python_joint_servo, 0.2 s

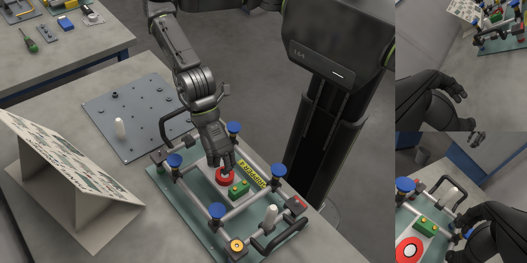R joints 93 38 -101 109 93 -44 -8, 471 -20 214, 1 0 -100, 24 97 0, 36, tips 13 15 104, 20 64 105, 5 64 105, -8 34 56, -18 33 50. L joints 119 91 -122 82 124 -69 -66, 435 507 234, 0 0 -100, -64 77 0, 32, tips 12 -17 104, 20 -61 106, 5 -62 105, -8 -34 55, -18 -33 50. Torso joints 831. Base. Camera 891 315 943, -47 -46 -76, -71 70 1
right.servo_j([1.619, 0.670, -1.760, 1.895, 1.625, -0.763, -0.142])
right.gripper.move(0.036)
right.move_thumb(0.013, 0.015, 0.104)
right.move_index(0.020, 0.064, 0.105)
right.move_middle(0.005, 0.064, 0.105)
right.move_ring(-0.008, 0.034, 0.056)
right.move_little(-0.018, 0.033, 0.050)
left.servo_j([2.069, 1.584, -2.127, 1.435, 2.157, -1.199, -1.151])
left.gripper.move(0.032)
left.move_thumb(0.012, -0.017, 0.104)
left.move_index(0.020, -0.061, 0.106)
left.move_middle(0.005, -0.062, 0.105)
left.move_ring(-0.008, -0.034, 0.055)
left.move_little(-0.018, -0.033, 0.050)
torso.move(0.831)
base.move(0.000, 0.000, 0.000)

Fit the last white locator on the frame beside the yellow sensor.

right.servo_j([1.587, 0.852, -1.744, 1.905, 1.737, -0.801, -0.373])
right.move_middle(0.005, 0.063, 0.105)
right.move_ring(-0.009, 0.034, 0.055)
left.servo_j([2.064, 1.583, -2.132, 1.434, 2.161, -1.190, -1.157])
torso.move(0.834)
